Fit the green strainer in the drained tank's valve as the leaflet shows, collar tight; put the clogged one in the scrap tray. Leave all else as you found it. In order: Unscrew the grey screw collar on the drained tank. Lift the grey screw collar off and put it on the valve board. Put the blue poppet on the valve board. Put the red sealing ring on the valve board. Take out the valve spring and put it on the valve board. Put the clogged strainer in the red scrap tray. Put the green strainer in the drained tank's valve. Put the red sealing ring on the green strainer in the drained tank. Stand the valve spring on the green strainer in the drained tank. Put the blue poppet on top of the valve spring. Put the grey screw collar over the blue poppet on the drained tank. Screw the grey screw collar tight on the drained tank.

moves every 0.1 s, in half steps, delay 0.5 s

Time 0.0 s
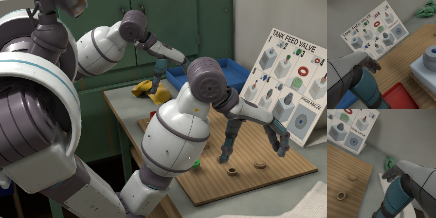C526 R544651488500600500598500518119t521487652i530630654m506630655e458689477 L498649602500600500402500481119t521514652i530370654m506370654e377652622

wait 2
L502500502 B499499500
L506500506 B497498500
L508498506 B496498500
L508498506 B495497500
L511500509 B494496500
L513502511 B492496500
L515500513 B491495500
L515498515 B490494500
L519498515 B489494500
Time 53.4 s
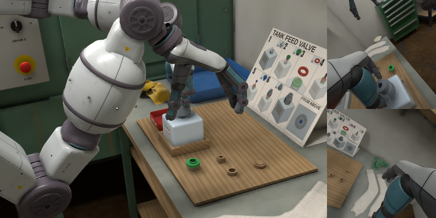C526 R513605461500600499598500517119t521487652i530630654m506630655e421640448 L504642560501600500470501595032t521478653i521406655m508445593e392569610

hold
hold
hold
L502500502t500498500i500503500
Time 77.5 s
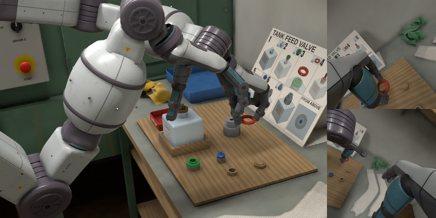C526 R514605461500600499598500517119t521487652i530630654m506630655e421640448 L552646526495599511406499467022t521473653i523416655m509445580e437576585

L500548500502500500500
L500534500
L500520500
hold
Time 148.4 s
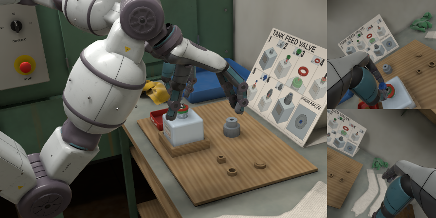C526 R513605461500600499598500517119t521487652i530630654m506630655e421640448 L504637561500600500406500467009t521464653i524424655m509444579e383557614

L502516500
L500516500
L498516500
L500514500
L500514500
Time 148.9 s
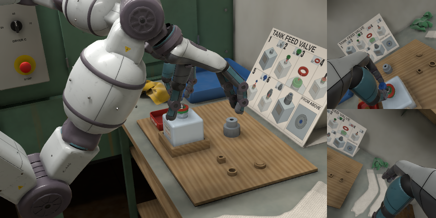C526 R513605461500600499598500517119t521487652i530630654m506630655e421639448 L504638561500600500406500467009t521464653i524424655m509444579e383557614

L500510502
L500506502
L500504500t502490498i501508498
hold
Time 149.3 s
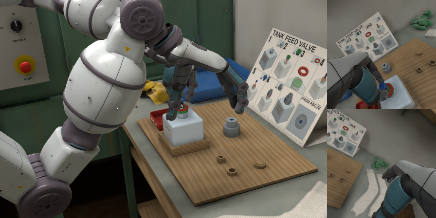C526 R513605461500600499598500517119t521487652i530630654m506630655e421640448 L505641561500600500406500467009t521464653i524424655m509444579e384559613

hold
hold
Lt501494498i501507498
Lt500498499i500502499
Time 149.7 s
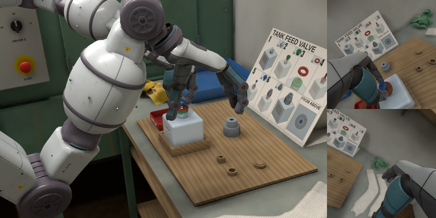C526 R513605461500600499598500517119t521487652i530630654m506630655e421640448 L505643561500600500406500467009t521464653i524424655m509444579e384559613

Lt500501500i500499500
L500500500
Lt500501500i500499500
Lt500501500i500499500
Lt500503500i499497500
Lt500506500i499492500m500501503
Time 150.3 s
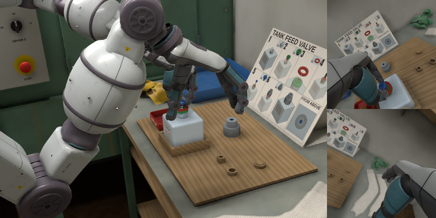C526 R513605461500600499598500517119t521487652i530630654m506630655e421640448 L505644561500600500406500467010t521464653i524423655m509444579e384560613

Lt500506500i499492500m500503505
Lt500503500m500501509
Lm500501509
Lm500499507
Lm500500503
Lm500499502
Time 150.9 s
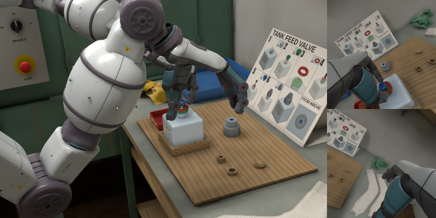C526 R513605461500600499598500517119t521487652i530630654m506630655e421640448 L505644561500600500406500467018t521469653i523417655m509445581e384560613

hold
Lm500499502
hold
L500498500
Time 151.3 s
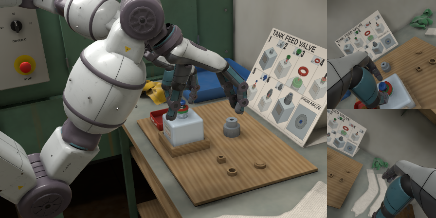C526 R513605461500600499598500517119t521487652i530630654m506630655e421640448 L505644561500600500406500467021t521471653i522413655m509446591e384560613

L500482500
L500464500t501501500i500499500
L504446502t500505500i499495500
L514440503500496500500t500506500i499494500
L545454514500490500500e536492494
L579476522500486500500e565502486
L598496527500482502500
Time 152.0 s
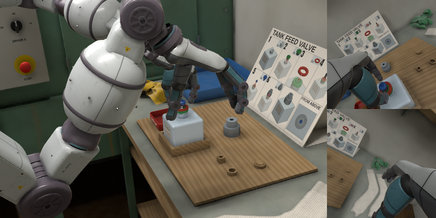C526 R513605461500600499598500517119t521487652i530630654m506630655e421640448 L505642561500600500406500467022t521471653i522413655m509446593e384559613

L600512529502480502500
L596526527502478500500
L587540525502478498500e578528468
L573556522502480498500
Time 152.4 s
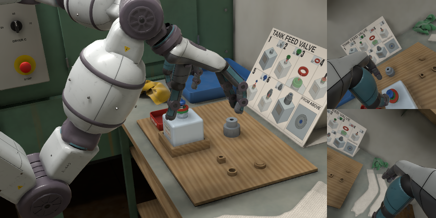C526 R513605461500600499598500517119t521487652i530630654m506630655e421639448 L509631562501600500407501464030t521476653i522407655m509445593e386557613

L559568517502480498500
L539576510502482498500
L524572507502486498500
L512562505502490498500e519526483
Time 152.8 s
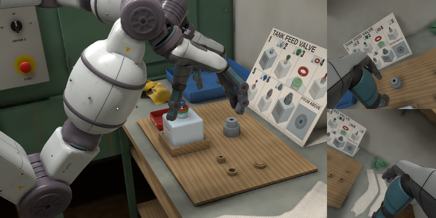C526 R514605461500600499598500517119t521487652i530630654m506630655e421640448 L530633568499600499413499451031t521477653i521407655m509445593e404561608

L504552504502492498500e513518487
L502540500502494498500
L500530500
L500516500
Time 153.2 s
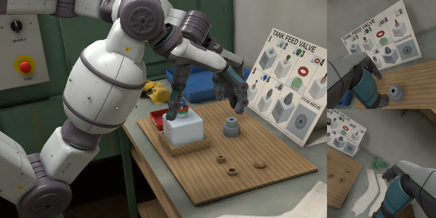C526 R514605461500600499598500517119t521487652i530630654m506630655e421640448 L543646572499600499421499438031t521477653i521407655m509445593e416568601

hold
hold
hold
L500512500
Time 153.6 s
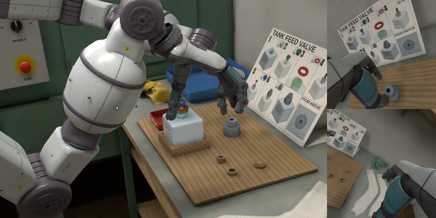C526 R513605461500600499598500517119t521487652i530630654m506630655e421639448 L544657572500600500425500434031t521477653i521407655m509445593e420573598

L500524500
L500530500
L500530500
L500528500
L498526500
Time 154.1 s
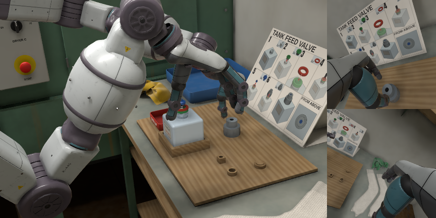C526 R513605461500600499598500517119t521487652i530630654m506630655e421639448 L544659572500600500425500433031t521477653i521407655m509445593e420574597

L500518500
L500512500
L500506500
hold
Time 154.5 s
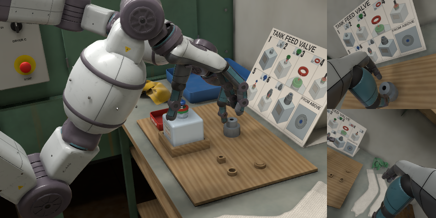C526 R513605461500600499598500517119t521487652i530630654m506630655e421639448 L545665572500600500425500433031t521477653i521407655m509445593e420577596

hold
Lt500495500i500505500
Lt500494500i501506500
Li501506500
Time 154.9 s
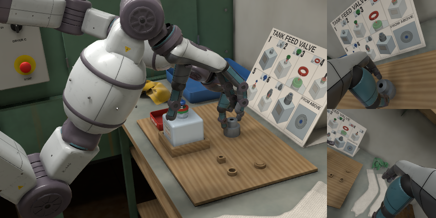C526 R513605461500600499598500517119t521487652i530630654m506630655e421639448 L544669572500600500425500433031t521477653i521407655m509445593e421579595

Lt500496500i501507500
Lt500497500i500506500
Lt500497500i500506500
Lt500499500i500503499
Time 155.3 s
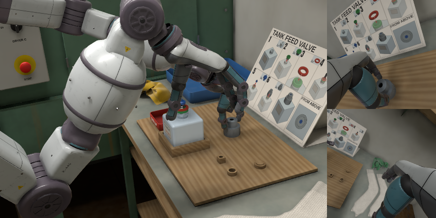C526 R513605461500600499598500517119t521487652i530630654m506630655e421639448 L544670572500600500425500433027t521475653i522409655m509445593e421579595

Lt500493499i501508498m500500497
Lt501488497i502512496m500501496
Lt501486497i502513497m500501496
Lt501485497i502514497m500500496
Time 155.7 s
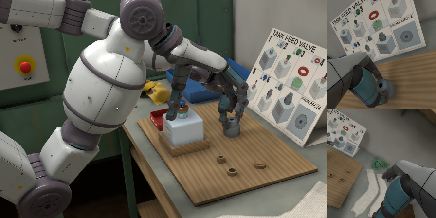C526 R513605461500600499598500517119t521487652i530630654m506630655e421639448 L544670572500600500425500433019t521470653i523416655m509445593e421579595

Lt501486497m500500496
Li502515496m500500496
Lm500500496
hold
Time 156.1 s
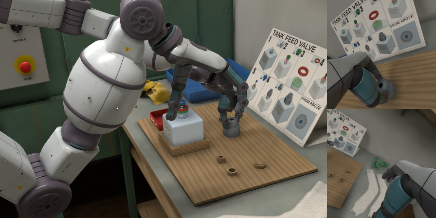C526 R513605461500600499598500517119t521487652i530630654m506630655e421639448 L544670572500600500425500433017t521469653i523418655m509446590e421579595

L500490500500498500500m500500496
L500472500500494500500e504484504
L500450500500488500500m500499497e504476508
L496432500500482500500e502474508
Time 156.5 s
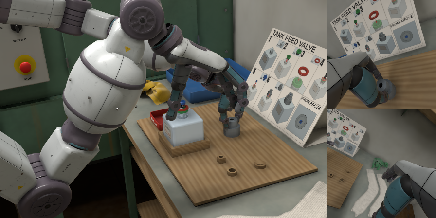C526 R513605461500600499598500517119t521487652i530630654m506630655e421639448 L544670572500600500425500433017t522469653i523418655m509446585e421579595

L490420497500478502500e502474508
L486404495500470502500e504468506
L473406491500466502500e506472506
L467408490502466502500e504474506
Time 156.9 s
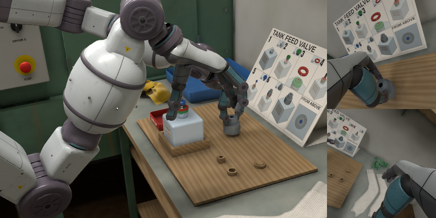C526 R513605461500600499598500517119t521487652i530630654m506630655e421640448 L544666572501600500428500431017t522469653i523418655m509446581e421578596

L455422486500464502500e500478506
L445428483500464502500
L431444480500464504500
L421462476500466504500
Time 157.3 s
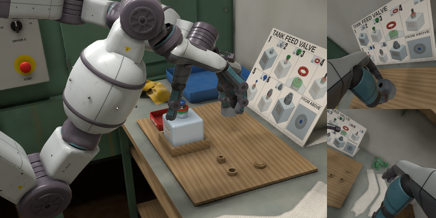C526 R513605461500600499598500517119t521487652i530630654m506630655e421639448 L542648572501600500442500419017t522469653i523418655m509445580e421572597

L417476474500468504500e484496509
L419488476500472504500e484498509
L429496480500476504500e486504507
L439502481500482504500e488506505
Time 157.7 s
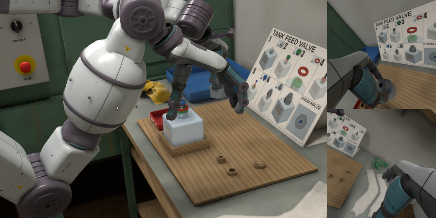C526 R513605461500600499598500517119t521487652i530630654m506630655e421639448 L531631568502600500465500406017t522469653i523418655m509445580e420567600

L453502485500488504500
L465502488500492504500
L478504493500494502500
L490502497
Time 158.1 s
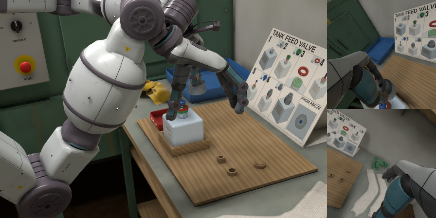C526 R513605461500600499598500517119t521487652i530630654m506630655e421639448 L514626563502600500487500401017t522469653i523418655m509445580e416566602

hold
L500500500500500502500
hold
L500502500500500502500
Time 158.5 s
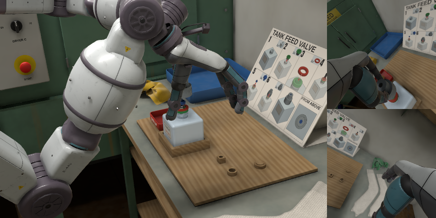C526 R513605461500600499598500517119t521487652i530630654m506630655e421640449 L505626560501600500495500400017t522469653i523418655m509445580e413567603

L498506500500500502500
L498510500500500502500
L500512500
L500514498
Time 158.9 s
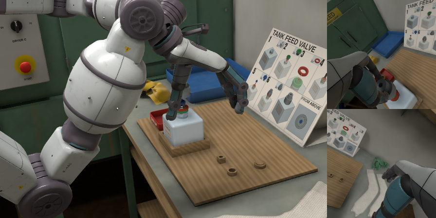C526 R513605461500600499598500517119t521487652i530630654m506630655e421640449 L504627560501600500496500400017t522469653i523418655m509445580e412568603

L500516498
L500520500
L500522502
L500526500
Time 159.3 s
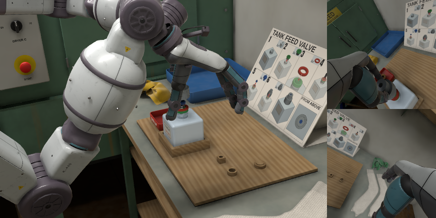C526 R513605461500600499598500517119t521487652i530630654m506630655e421640449 L503628560499600500496500400017t522469653i523418655m509445580e413568603

L500526500
L500524500
L500522500
L498520500e500500498
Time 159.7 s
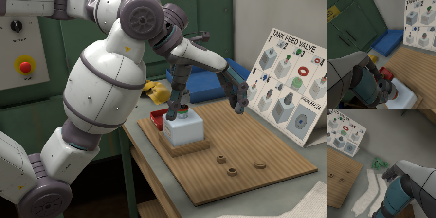C526 R513605461500600499598500517119t521487652i530630654m506630655e421640449 L504632560499600500496500400017t522469653i523418655m509445580e413570603

L498516500
L500512500
L500512500
L500506500
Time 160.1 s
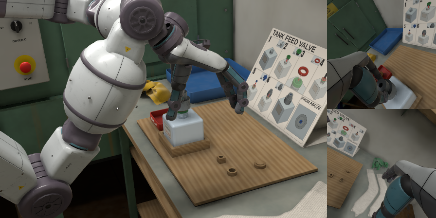C526 R513605461500600499598500517119t521487652i530630654m506630655e421640449 L504637560499600500496500400017t522469653i523418655m509445580e412572602

L500502500
hold
hold
L500502500498522498500
